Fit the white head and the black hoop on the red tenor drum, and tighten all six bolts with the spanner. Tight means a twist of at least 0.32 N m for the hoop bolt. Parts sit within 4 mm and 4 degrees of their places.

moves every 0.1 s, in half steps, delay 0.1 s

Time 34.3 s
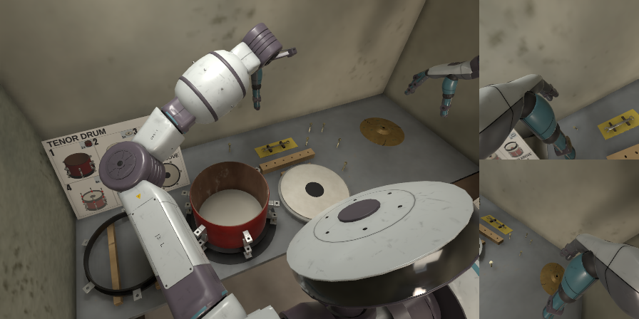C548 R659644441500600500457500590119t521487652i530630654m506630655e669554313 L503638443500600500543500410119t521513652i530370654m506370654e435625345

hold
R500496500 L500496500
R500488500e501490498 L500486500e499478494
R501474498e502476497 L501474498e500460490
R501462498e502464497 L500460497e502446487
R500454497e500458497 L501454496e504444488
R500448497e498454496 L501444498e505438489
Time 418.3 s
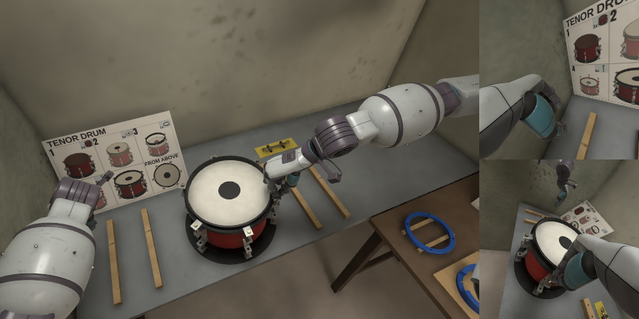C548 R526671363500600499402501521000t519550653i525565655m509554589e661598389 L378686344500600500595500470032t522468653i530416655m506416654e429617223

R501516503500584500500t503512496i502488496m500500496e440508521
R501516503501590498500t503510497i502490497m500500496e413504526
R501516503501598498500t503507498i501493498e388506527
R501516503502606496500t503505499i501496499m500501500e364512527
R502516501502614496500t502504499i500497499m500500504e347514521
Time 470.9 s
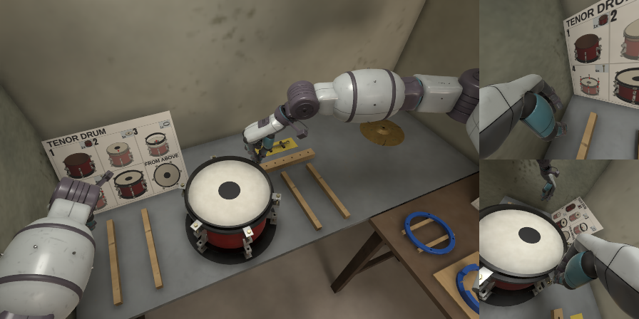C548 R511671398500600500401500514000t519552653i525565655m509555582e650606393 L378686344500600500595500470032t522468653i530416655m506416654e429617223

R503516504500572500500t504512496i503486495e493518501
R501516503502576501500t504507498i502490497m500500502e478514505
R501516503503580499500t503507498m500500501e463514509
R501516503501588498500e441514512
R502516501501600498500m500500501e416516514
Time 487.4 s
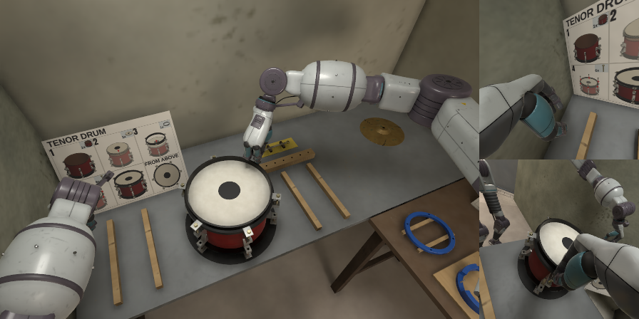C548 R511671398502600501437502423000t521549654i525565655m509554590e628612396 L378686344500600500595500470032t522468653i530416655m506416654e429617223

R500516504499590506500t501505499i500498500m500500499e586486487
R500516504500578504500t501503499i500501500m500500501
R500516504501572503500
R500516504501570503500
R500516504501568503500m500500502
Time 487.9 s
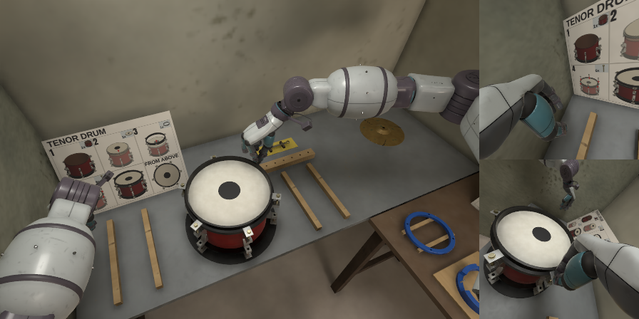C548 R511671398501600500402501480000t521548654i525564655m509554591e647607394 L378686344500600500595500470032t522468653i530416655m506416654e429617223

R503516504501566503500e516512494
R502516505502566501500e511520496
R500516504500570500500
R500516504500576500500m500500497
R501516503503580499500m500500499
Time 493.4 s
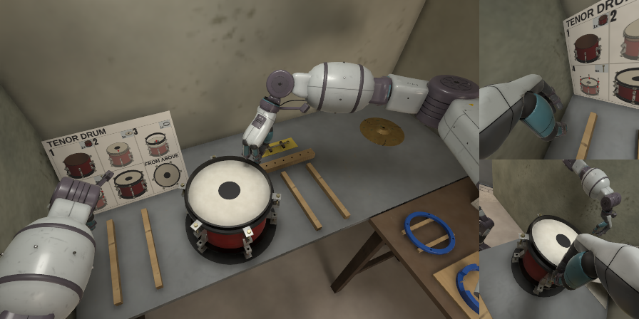C548 R511671398502600500431501428000t519549654i526564655m509554590e633612395 L378686344500600500595500470032t522468653i530416655m506416654e429617223

R500518504501580503500e569484488
R501518503500576504500t503505499i500499500m500500503
R503518504501572503500t503507498i500498499m500500501
R503516504499570502500t503509498i501496499
R501516503499570502500t504513496i502491497m500500496e523516493
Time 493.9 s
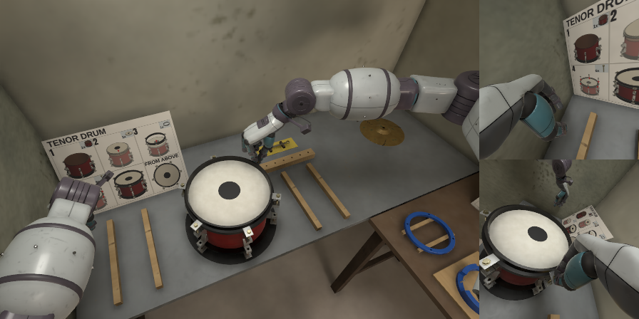C548 R511671398501600500400501495000t519549654i525564655m509554592e648608393 L378686344500600500595500470032t522468653i530416655m506416654e429617223

R501516503500572500500t504514496i502489496e511544494
R501512503502564501500t504510498i501493498m500500496e498556495
R501500503502540501500t504511497i501492497m500500496e497536497
R502484505m500500496
R505468513t503507498i500494498m500500496
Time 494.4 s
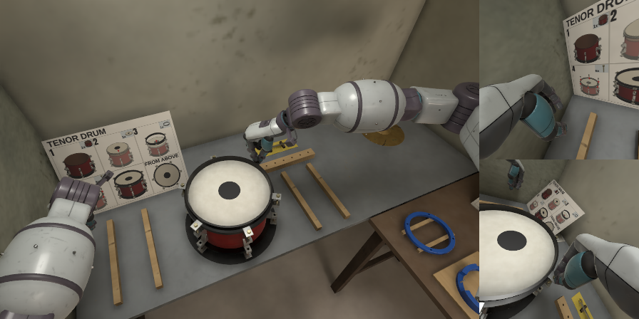C548 R511671399500600499410500543000t519550654i526564655m509554586e651615392 L378686344500600500595500470032t522468653i530416655m506416654e429617223

R509460518t503509497i501492497
R508474510
Rm500501499
Rt503511497i501490497
R497502501t503512496i501489496m500501498
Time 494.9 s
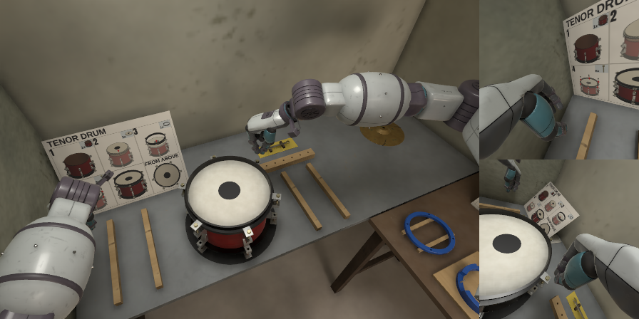C548 R513665401499600500410500543000t519551653i525565655m509555583e652613392 L378686344500600500595500470032t522468653i530416655m506416654e429617223

Rt503511497i501490497
Rt503507498i501494498m500499500
R499504497t503508498i501493498m500499501
R494524489t503501500i500499500m500499504
R491542481i500501500m500500506
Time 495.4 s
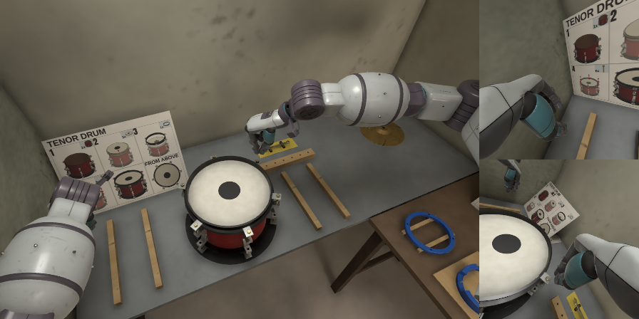C548 R512665401500600500410500543000t519550654i525564655m509554582e652613392 L378686344500600500595500470032t522468653i530416655m506416654e429617223

R492544485500506500500m500500508
R497532497500518500500m500500506
R502518501500546500500t502503499m500500504e479508503
R504518500499570497500m500500503e464512507
R502518501501582498500e447518510
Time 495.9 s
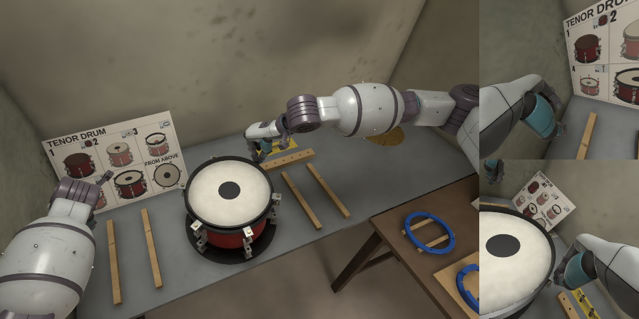C548 R511671399499600499421500562000t518549654i525563655m509554591e649617392 L378686344500600500595500470032t522468653i530416655m506416654e429617223

R501514503501578498500e442518511
R500502500501548498500
R504486502502518496500
R514468509502504496500
R519458511
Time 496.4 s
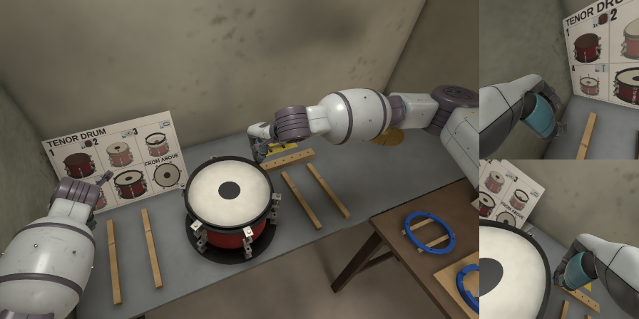C548 R511671399499600499455500589000t519548654i526563654m509554593e639619394 L378687344500600500595500470032t522468653i530416655m506416654e429617223

R515472507
hold
hold
hold
hold
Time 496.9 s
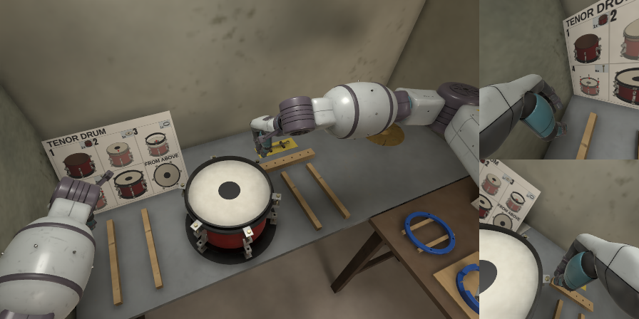C548 R514665400500600500455500589000t519548654i526563654m509554593e641616394 L378686344500600500595500470032t522468653i530416655m506416654e429617223

hold
hold
hold
R500500500
hold
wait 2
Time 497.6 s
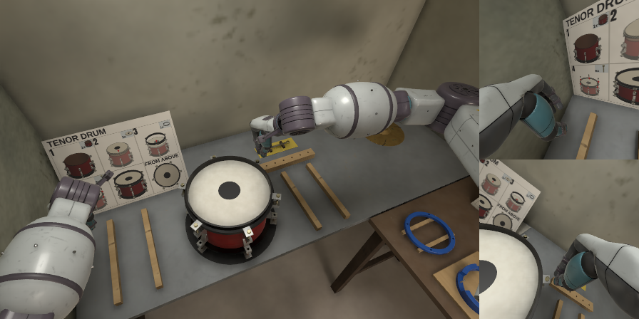C548 R514665400500600500455500589000t519548654i526563654m509554593e641616394 L378686344500600500595500470032t522468653i530416655m506416654e429617223

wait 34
Rt502499501i499510503m499500504
Rt502482503i498528505m499502522
Rt498457502i499550503m497526549
Rt501447498i503551499m497565555
Rt502460497i505543495m498564539
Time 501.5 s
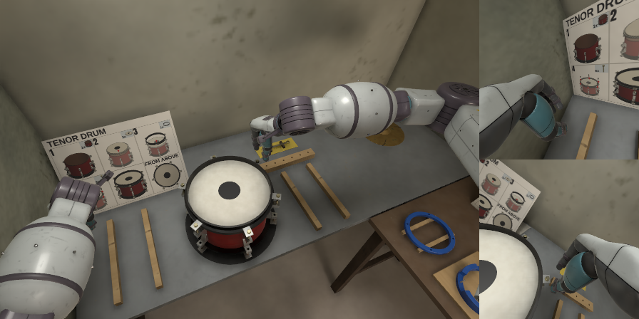C548 R514665400500600500455500589038t519521657i524597659m507564629e641616394 L378686344500600500595500470032t522468653i530416655m506416654e429617223

Rt503476496i505525495m500545514
Rt501488497m501519500
Rm500513499
Rm500509500
R503506512t500506501i500496501m500494500
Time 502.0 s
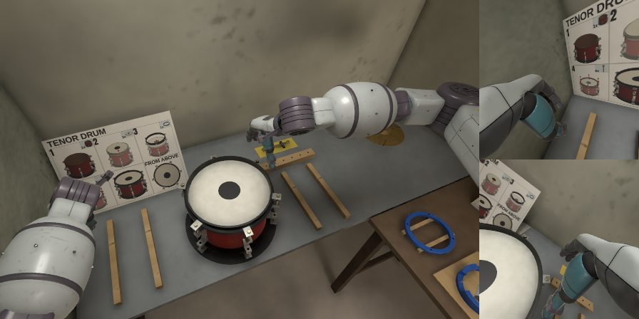C548 R514665400500600500455500589119t522487652i529630654m506627654e641616394 L378686344500600500595500470032t522468653i530416655m506416654e429617223

R513520535t500510501i500493501m500487500
R523534559502502501500t500512501i500490501
R530544578t500510500i500490500m500492500e537502491
R534552589501502503500t500510500i500490500m500492500e537502491
R534552593501502503500t500511500i500490500m500490500e533506491
